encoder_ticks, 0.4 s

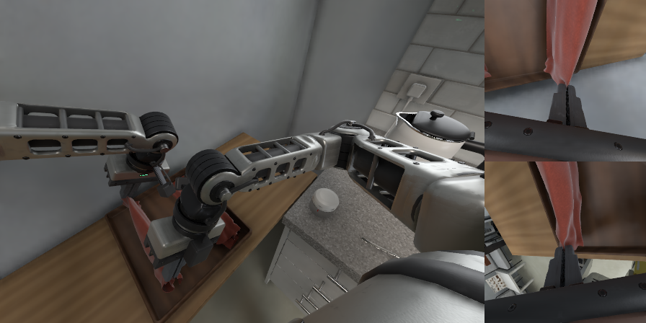R joints 64 26 -81 128 -105 69 -101, 247 54 82, -17 51 -84, 25 -80 -54, 2. L joints 99 11 -117 90 -98 99 -87, 462 135 84, 15 59 -79, -31 79 53, 2. Torso joints 484. Base. Head -22 45. Camera 116 -30 449, 66 -27 -71, -37 -93 0
2775,2349,1123,3500,857,2835,903,2,3177,2174,722,3075,935,3172,1054,2,484,0,0,2048,1797,2560

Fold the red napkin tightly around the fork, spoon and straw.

2758,2382,1124,3498,863,2813,863,0,3162,2152,719,3043,930,3167,1049,0,484,0,0,2048,1798,2560
